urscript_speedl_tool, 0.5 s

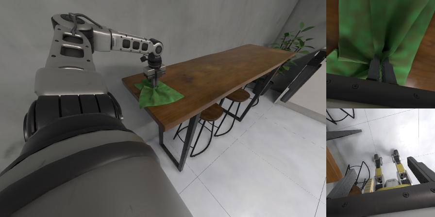R 291 131 136, 0 100 0, 57 0 -82, 110. L -48 334 569, -5 100 8, 81 -1 59, 7. Base. Head 55 42. Camera 488, 0 67 74, 100 0 0

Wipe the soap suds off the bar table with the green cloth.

speedl(in_tool([0.000, 0.000, 0.000, 0.00, 0.00, 0.00]), a=5) # right
rq_move(0) # right
speedl(in_tool([-0.130, 0.032, -0.013, 0.00, -0.08, 0.00]), a=5) # left
rq_move(241) # left
set_base([0.000, 0.000, 0.000])
set_head([0.00, 0.00])
